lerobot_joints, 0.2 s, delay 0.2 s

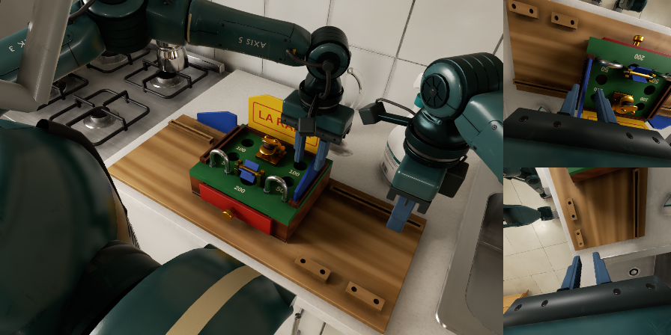R joints 93 63 -80 114 97 -101 -39, 405 -281 1119, 0 0 -100, 100 0 0, 22. L joints 104 -10 -109 58 -67 80 64, 492 -101 1071, 0 0 -100, 0 100 0, 30. Torso joints 479. Base. Camera 18 -277 1515, 61 39 -69, 55 -83 2
{"right_j1.pos": 93.0, "right_j2.pos": 63.4, "right_j3.pos": -79.7, "right_j4.pos": 113.7, "right_j5.pos": 96.7, "right_j6.pos": -101.5, "right_j7.pos": -38.8, "right_grip.pos": 20, "left_j1.pos": 104.2, "left_j2.pos": -9.8, "left_j3.pos": -108.8, "left_j4.pos": 58.4, "left_j5.pos": -66.6, "left_j6.pos": 80.1, "left_j7.pos": 63.7, "left_grip.pos": 27, "t1.pos": 479.4, "forward.pos": 0.0, "left.pos": 0.0, "turn_left.pos": 0.0}

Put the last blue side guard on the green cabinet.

{"right_j1.pos": 93.0, "right_j2.pos": 63.4, "right_j3.pos": -79.7, "right_j4.pos": 113.7, "right_j5.pos": 96.7, "right_j6.pos": -101.4, "right_j7.pos": -38.9, "right_grip.pos": 20, "left_j1.pos": 106.5, "left_j2.pos": 4.5, "left_j3.pos": -107.8, "left_j4.pos": 72.6, "left_j5.pos": -69.2, "left_j6.pos": 79.8, "left_j7.pos": 47.8, "left_grip.pos": 27, "t1.pos": 479.4, "forward.pos": -0.1, "left.pos": 0.0, "turn_left.pos": 0.0}
